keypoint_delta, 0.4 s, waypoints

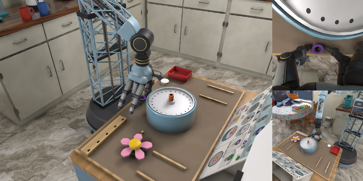R 3 630 835, -3 100 -3, -59 -4 -81, 51, tips 0 -38 175, 30 124 157, 0 36 178, -30 124 157. Camera 666, -2 58 82, 100 4 0

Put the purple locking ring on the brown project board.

R500500500556504577444496423t500447501i500468521m500551501r500468521
